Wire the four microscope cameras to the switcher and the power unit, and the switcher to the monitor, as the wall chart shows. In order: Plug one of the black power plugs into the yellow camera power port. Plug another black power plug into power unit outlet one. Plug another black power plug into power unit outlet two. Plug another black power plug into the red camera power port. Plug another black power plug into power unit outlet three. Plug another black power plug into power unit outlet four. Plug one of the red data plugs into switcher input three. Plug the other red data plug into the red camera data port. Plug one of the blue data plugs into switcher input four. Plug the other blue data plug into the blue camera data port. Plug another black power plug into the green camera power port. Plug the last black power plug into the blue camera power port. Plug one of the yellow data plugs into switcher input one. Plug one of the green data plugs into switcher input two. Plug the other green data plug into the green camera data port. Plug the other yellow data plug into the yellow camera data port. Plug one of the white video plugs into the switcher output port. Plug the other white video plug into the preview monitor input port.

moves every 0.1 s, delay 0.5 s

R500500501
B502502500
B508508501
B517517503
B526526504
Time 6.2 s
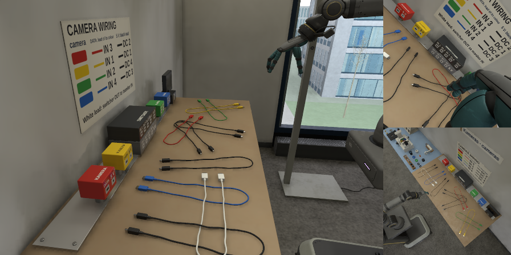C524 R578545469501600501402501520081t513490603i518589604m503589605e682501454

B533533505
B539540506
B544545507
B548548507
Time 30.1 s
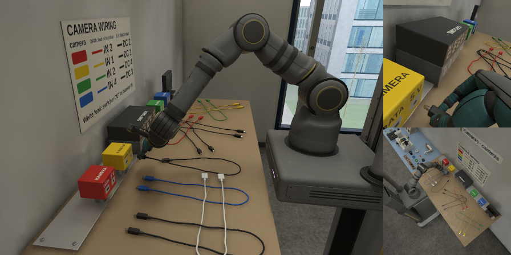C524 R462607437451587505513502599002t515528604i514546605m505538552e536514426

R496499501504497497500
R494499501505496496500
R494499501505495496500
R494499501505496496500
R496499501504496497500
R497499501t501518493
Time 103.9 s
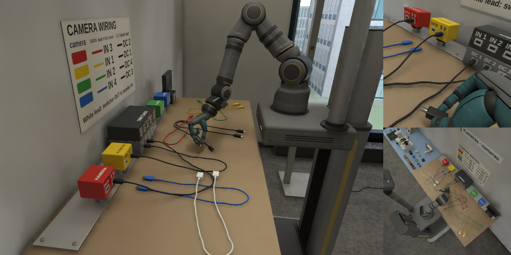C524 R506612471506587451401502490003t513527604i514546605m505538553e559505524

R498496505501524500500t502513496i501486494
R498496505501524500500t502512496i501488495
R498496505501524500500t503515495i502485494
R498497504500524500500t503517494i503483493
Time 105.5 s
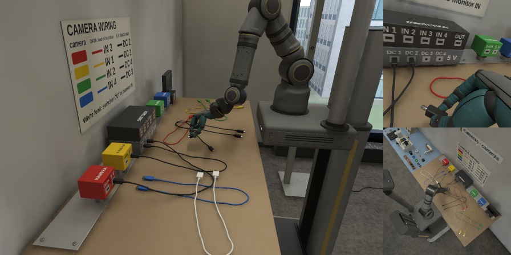C524 R501607478461587470441501581002t515527604i514547605m505537553e562498495

R480503507500524500500
R480503506500524500500t500512496
R479503506500524500500
R477504507500522500500
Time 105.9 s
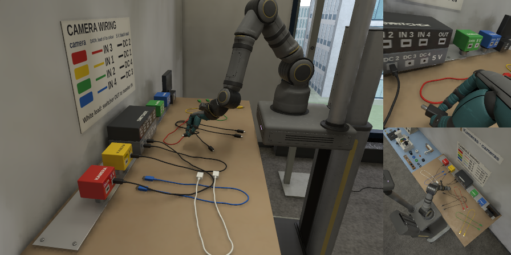C524 R496608480455587481463501593002t515527604i514547605m505537553e558501492

R473506508500520500500
R468508510501516500500
R463511510501513500500
R461512510500509500500t501514495i503485494
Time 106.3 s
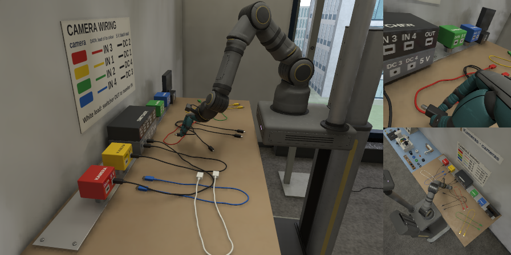C524 R490609483451587493488501599002t514528604i514547605m505537553e552507490

R462511509500506500500t501517494i503482492
R468509508500504501500t501519493i503480491
R475506506t502522491i502477488
R483504504t504524490i503475487
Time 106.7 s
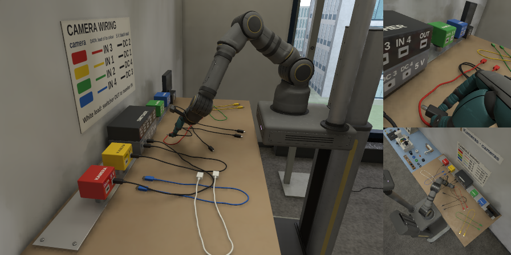C524 R481611486451587503507501600002t514528604i514547605m505537553e546515489

Rt504525489i504475486
Rt503519493i503481491
Rt502512496i502489495
hold
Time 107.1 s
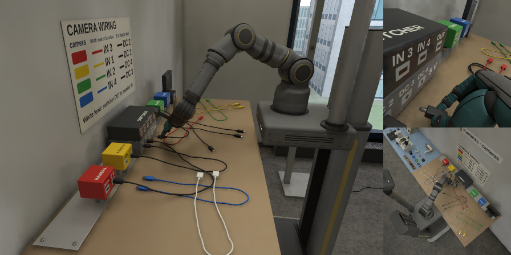C524 R471615488452587506513500599002t513528604i514546605m505537553e541524489

hold
R499499501501502499500
R498499502502505498500
R497499502502507497500
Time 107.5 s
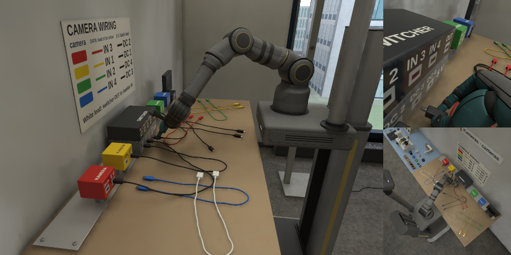C524 R468615488451587506513500599002t513527604i515546605m505537553e541526489

R497499502503507497500
R497499502502506498500
R498499502502504498500
R497500502
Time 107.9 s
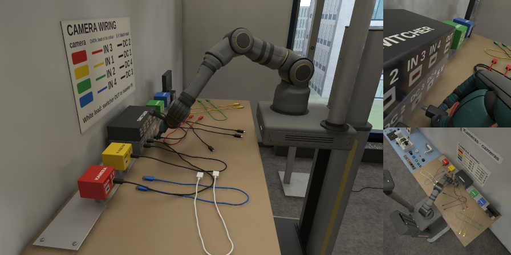C524 R468615488452587508515500599002t514528604i514547605m505538553e540526489

R497500501
R496500501
R496500501
R496500502
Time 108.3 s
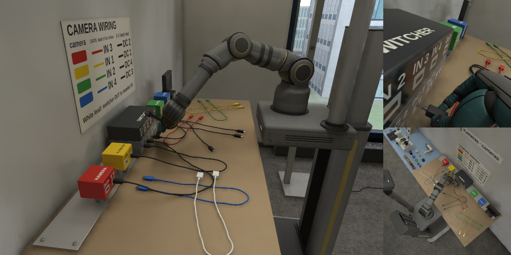C524 R467615489455588513521497598002t514528604i514547605m505537553e539529488

R495500502
R495500501500502501500
R495500500500504500500
R494500499500505500500t503514495i503485494
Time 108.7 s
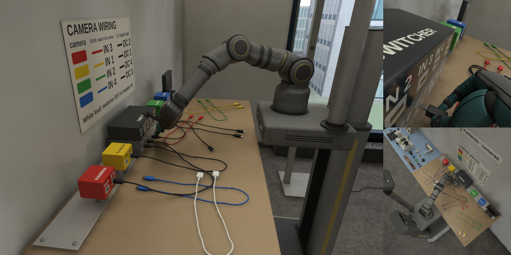C524 R466615489456589514522496597002t514528604i514547605m505538553e539531487

R494500499500505500500t503516494i503482492
R493501499500505500500t504518493i503479491
R492500499500504501500t504520492i501476488
R492501500t505522491i503474487
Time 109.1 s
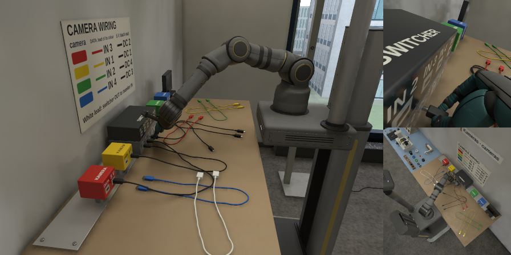C524 R465615489456589514524496597002t513528604i514547605m505538553e538533487

R491500501t506523490i505473486
R490500502
R490500502i506472485
Ri506473486
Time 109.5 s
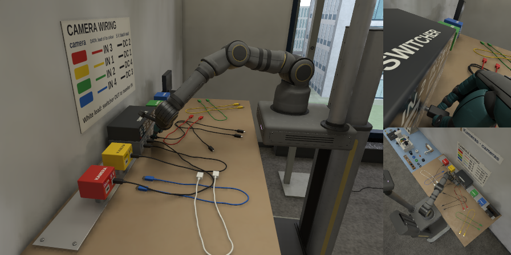C524 R464615489457589517529496596001t512529604i514547606m505537553e538537486

hold
hold
R495501501
Rt509521491
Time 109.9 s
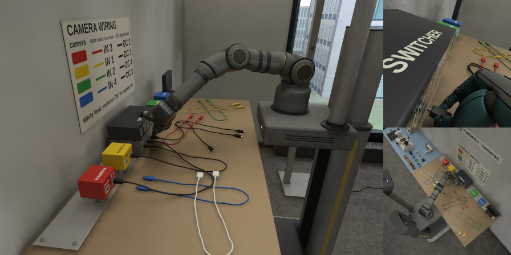C524 R463615489457589518530496595000t510530603i513548606m505537553e537539485

hold
hold
R494501501
hold
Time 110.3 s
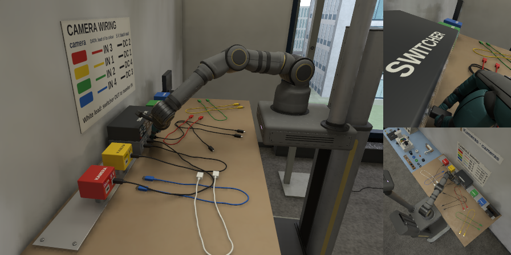C524 R463615489457588518530496595000t510531603i513548606m505537553e537539485

R493501501t510521491
hold
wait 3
R495501501499496500500
R497501502499492500500t505522490i506472485
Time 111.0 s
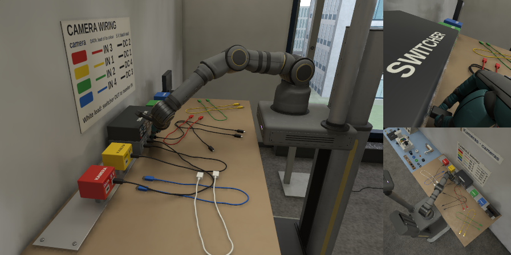C524 R462615489457589518530495595000t510531603i513548606m505537553e537540485

R500501503499488501500
R501500503500487501500
R502500502500487501500
R503500502500487500500
R504500502499489500500
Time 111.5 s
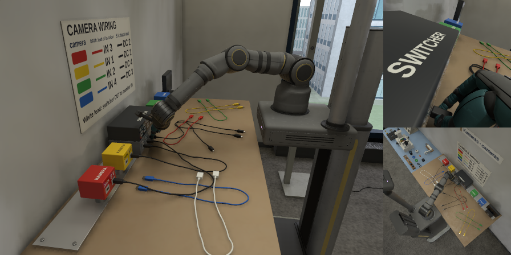C524 R462615489457589517528496596000t510531603i513548606m505537553e537538486

R504500502499491500500
Rt502517494i504479491
Rt500514495i503483493
R502499501500498499500t501517493i504480491
